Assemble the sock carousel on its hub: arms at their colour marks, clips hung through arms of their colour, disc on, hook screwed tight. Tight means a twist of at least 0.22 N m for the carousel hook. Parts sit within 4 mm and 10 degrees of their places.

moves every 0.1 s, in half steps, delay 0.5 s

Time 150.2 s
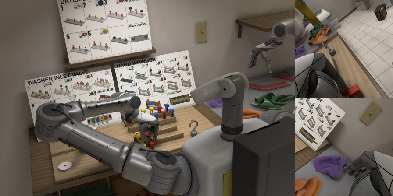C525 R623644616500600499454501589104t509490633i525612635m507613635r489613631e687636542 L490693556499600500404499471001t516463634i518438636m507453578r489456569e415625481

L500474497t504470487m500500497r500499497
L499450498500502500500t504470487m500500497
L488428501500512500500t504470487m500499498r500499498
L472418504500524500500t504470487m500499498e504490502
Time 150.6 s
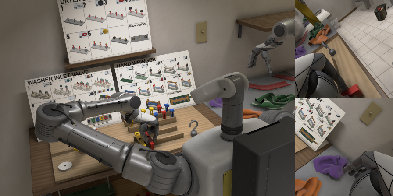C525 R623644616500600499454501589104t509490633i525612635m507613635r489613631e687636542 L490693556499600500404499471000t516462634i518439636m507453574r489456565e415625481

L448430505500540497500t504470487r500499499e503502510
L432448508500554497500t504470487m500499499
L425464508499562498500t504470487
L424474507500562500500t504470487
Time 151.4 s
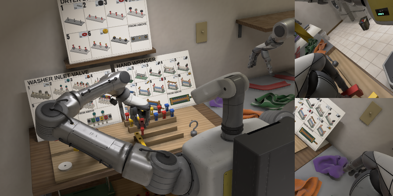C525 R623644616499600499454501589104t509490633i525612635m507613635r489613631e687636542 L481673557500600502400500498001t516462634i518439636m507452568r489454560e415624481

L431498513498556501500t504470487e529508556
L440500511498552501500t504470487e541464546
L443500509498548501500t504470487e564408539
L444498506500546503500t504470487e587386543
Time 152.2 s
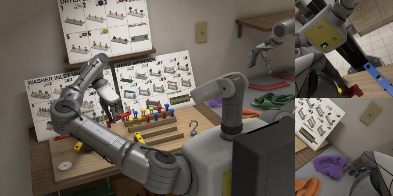C525 R623644616500600499454501589104t509490633i525612635m507613635r489613631e688636542 L450668563505600500434503575001t516462634i518439636m507451568r489454560e423627500

L488504497501510504500t505470487
Lt505470487
Lt505470487
Lt505470487
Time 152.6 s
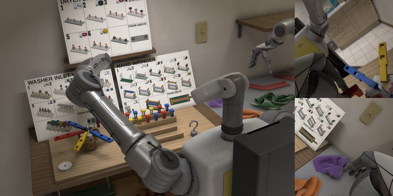C525 R624644616499600499454501589104t509490633i525612635m507613635r489613631e688636542 L439668565506600498461504592001t516462634i518439636m507451568r489454560e441608508

L497502500500496500500t505470487
L496508501500490500500
L497512500500488500500e491518507
L499512498e488518504
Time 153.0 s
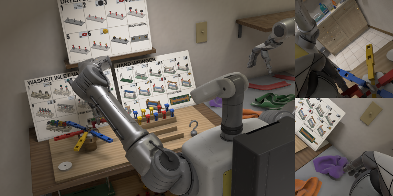C525 R623644616500600499454501589104t509490633i525612635m507613635r489613631e687636542 L435669565505600498470503595001t516462634i518439636m507451568r489454560e445606510

L498508497e491516505
L500508497e494514505
L500510497
L500510497
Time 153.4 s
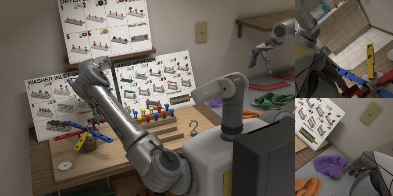C525 R623644616500600499454501589104t509490633i525612635m507613635r489613631e687636542 L435670566505600498466503594001t516462634i518439636m507451568r489454560e445607511

L500510497
L500510497e492516503
L500510497e490518503
L498512497e492516503
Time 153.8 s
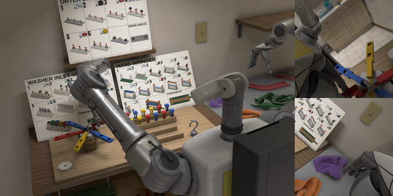C525 R623644616500600499454501589104t509490633i525612635m507613635r489613631e688636542 L434672566505600498464503593001t516462634i518439636m507451568r489454560e442609510

L499510496e494512505
L500506497
hold
hold
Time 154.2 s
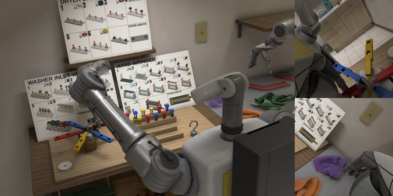C525 R623644616500600499454501589104t509490633i525612635m507613635r489613631e687636542 L435675566505600498464504593001t516462634i518439636m507451568r489454560e441611510

Lt505474490i504526488
Lt502489497i501511496
Lt500501500i501500500
Li500499500
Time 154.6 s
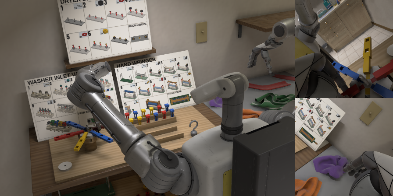C525 R623644616500600499454501589104t509490633i525612635m507613635r489613631e687636542 L435677566505600498464504593001t516462634i518439636m507451568r489454560e439612510

hold
Lt500500499i500500499
L499500496t500502500i500499500
Lt499504500i499495500m500500502r500501502
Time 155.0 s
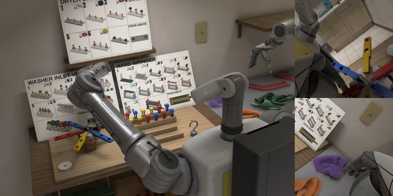C525 R623644616500600499454501589104t509490633i525612635m507613635r489613631e687636542 L435677566505600498464503593002t516463634i518438636m507451568r489454560e440612510

Li499495500m500502504r500501506
Lt500501500i499497500m500502508r500501507
L499496498m500501504r500501506
L499480498m500500502r500501505
L502458499m500500502r500501504e527478512
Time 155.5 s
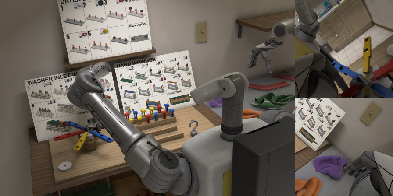C525 R623644616500600499454501589104t509490633i525612635m507613635r489613631e687636542 L435677566505600498464503593006t516465634i518436636m507451568r489454560e439612510

L506434495500494500500e564446521
L511422491500490500500m500500502e587434523
L509444493501492502500m500500502e561458516
L503478495m500500502
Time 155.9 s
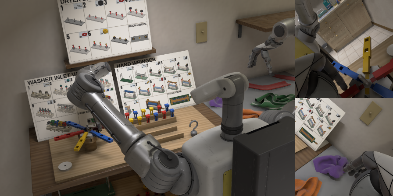C525 R623644616500600499454501589104t509490633i525612635m507613635r489613631e688636542 L434677566505600498464503593009t516467634i517431636m507453574r489455567e439612510

Lm500500502
Lm499500502
Lm499500502
hold
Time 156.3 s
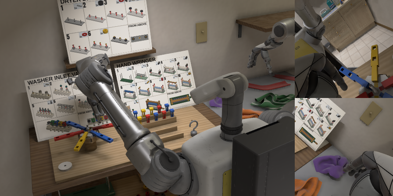C525 R623644616500600499454501589104t509490633i525612635m507613635r489613631e688636542 L436665566505600498460504592009t516467634i517431636m507453576r489456571e451602512

hold
L502498496
hold
hold
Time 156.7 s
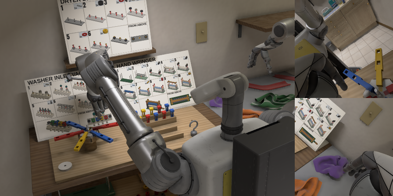C525 R623644616500600499454501589104t509490633i525612635m507613635r489613631e687636542 L436662565505600499459503591009t516467634i517431636m507453579r489456571e453600512

hold
L515504490500486500500e480504488
L533510487501468502500e457504468
L549520484501452502500e436512451
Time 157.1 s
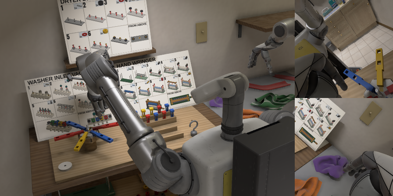C525 R623644616499600499454501589104t509490633i525612635m507613635r489613631e688636542 L436662565505600499459503591009t516467634i517431636m506454580r489456571e453600512

L562528482501440502500e426518441
L571534480502436499500e429518436
L574536478502434499500e439514436
L573538476502434499500e448512437
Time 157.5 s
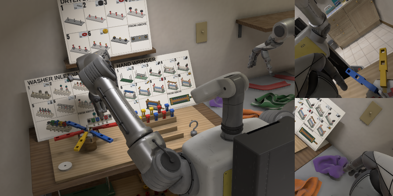C525 R623644616499600499454501589104t509490633i525612635m507613635r489613631e687636542 L439663565504600499453503588009t516467634i517431636m506454580r489456571e452599511

L568540477502434499500e451514437
L568542477502434499500e452520439
L570542476502434499500e459520441
L571538474502432499500e465518443
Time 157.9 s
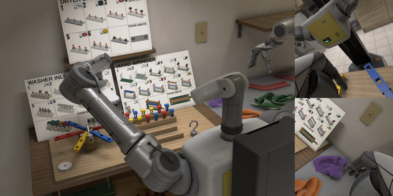C525 R623644616500600499454501589104t509490633i525612635m507613635r489613631e687636542 L452670561502600501420501560009t516467634i517431636m506454580r489456571e438601498

L571532474502436499500e474512451
L558522480502450499500e484506467
L540514486503464498500e492502481
L519508492503480498500
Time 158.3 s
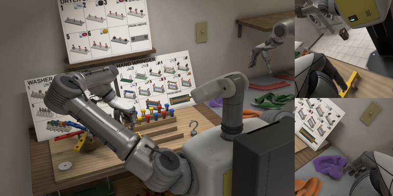C525 R623644616499600499454501589104t509490633i525612635m507613635r489613631e688636542 L467679557499600501401499516009t516467634i517431636m506454580r489456571e428603485

hold
hold
hold
L500498497
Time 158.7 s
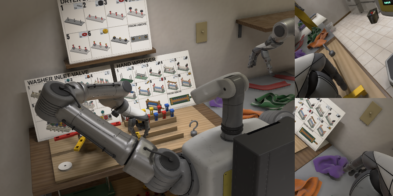C525 R623644616499600499454501589104t509490633i525612635m507613635r489613631e687636542 L481685553498600500403498475009t516467634i517431636m506454580r489456571e423605476

hold
L499498498
L497500500
hold
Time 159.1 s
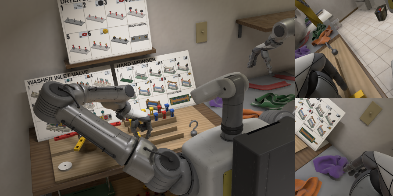C525 R623644616500600499454501589104t509490633i525612635m507613635r489613631e687636542 L482686553499600501405499470009t516467634i517431636m506454580r489456571e423604474

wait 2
L498512497500502500500
L496526498
L494530499500502500500
L498524497
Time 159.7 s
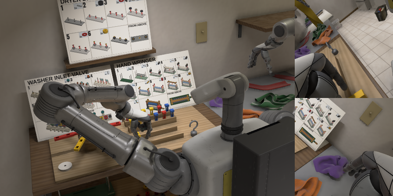C525 R623644616500600499454501589104t509490633i525612635m507613635r489613631e687636542 L482686553499600501405500470009t516467634i517431636m506454580r489456571e423605474

L499514496
L500508497
L499502498
hold
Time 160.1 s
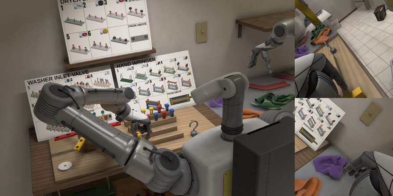C525 R623644616500600499454501589104t509490633i525612635m507613635r489613631e687636542 L482690553499600500404499471009t516467634i517431636m506454580r489456571e422606475

Lt500499500i500503500
Lt501495500i500506500
Li500506500
Lt501496500i501507500
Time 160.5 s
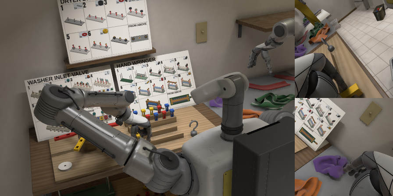C525 R623644616500600499454501589104t509490633i525612635m507613635r489613631e687636542 L482693553499600500404499471009t516467634i517431636m506454580r489456571e421608477

Lt500496499i501506498
Lt502484494i503517493m500500498r500500498
Lt503473488i505526487m501500496r500500497
Lt503469487i505529486r500500497
L500496497t503470487m500500497r500500497
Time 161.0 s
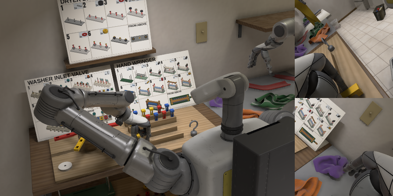C525 R623644616500600499454501589104t509490633i525612635m507613635r489613631e687636542 L481693553499600500404499471003t516464634i517436636m506453580r489456571e421608477

L498478497t503470487m500500497r500500497
L492456499500502500500t503471487m500500497r500500497e501490489
L468440508500508500500t503471488m500500497r500500497e497498487
L444432516502514499500t503471488m500500497r500499497e493510491
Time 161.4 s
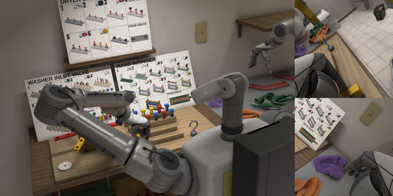C525 R623644616500600499454501589104t509490633i525612635m507613635r489613631e687636542 L481693553499600500404499471001t516463634i517439635m507453578r489456569e421608477

L426434522500518497500t503471487m500500497r500499497e483528498
L416442526500520497500t504471487m500500497e481536512
L412452531500522500500t504471487m500499497r500499498
L410458535500522500500t504471487
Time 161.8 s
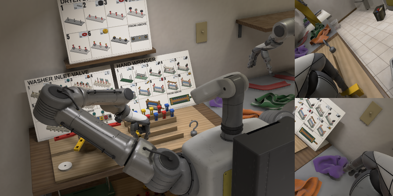C525 R623644616500600499454501589104t509490633i525612635m507613635r489613631e687636542 L481688553499600501404499471000t517462634i518438635m507453574r489456566e421607475

L412458536502522499500t504472488m500499499r500499499e499536547
L412462536502522499500t504472488
L410472535500524500500t504472488
L409484533500524500500t504472487i505529485
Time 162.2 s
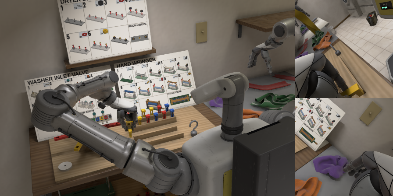C525 R623644616500600499454501589104t509490633i525612635m507613635r489613631e687636542 L466675558501600502401501483000t517462634i518438636m507453570r489455562e418611473

L412498531501524502500t504472487
L421514526501522502500t504471488
L443528515500516500500t504471488i506529486
L467534503t504471488e512520534
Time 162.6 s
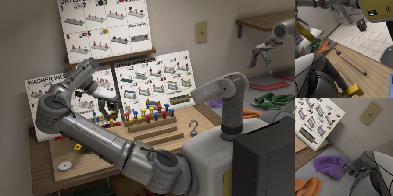C525 R623644616499600499454501589104t509490633i525612635m507613635r489613631e688636542 L448666566503600503400503500001t517462634i518438636m507452568r489454560e418618482

L486524498500504503500t504471487
Lt504471487
L500500497t504471488
Lt504471488
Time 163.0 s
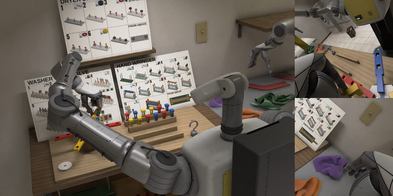C525 R623644616500600499454501589104t509490633i525612635m507613635r489613631e688636542 L429665573504600504402504517001t517462633i517439635m507452568r489454560e422624496

Lt504471488
Lt504471488
L499502496500498500500t504471488
L501506494499494498500t504471487
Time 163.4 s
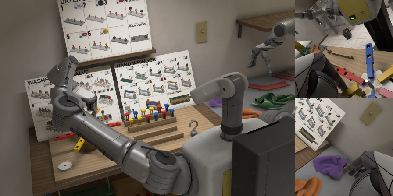C525 R623644616500600499454501589104t509490633i525612635m507613635r489613631e688636542 L425669574504600503402504521001t517462634i517439635m507452568r489454560e424626500

L501510494499494498500t504471487
L499512496t504471487
L498512494t504471488
L499510496t504471488
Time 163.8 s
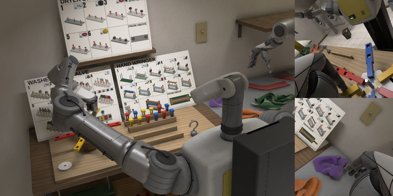C525 R623644616500600499454501589104t509490633i525612635m507613635r489613631e688636542 L425670574504600503402503521001t516462634i517439635m507452568r489454560e424626500

L499510496t504471488
L499496496t504471488
Lt504471488
Lt504471488
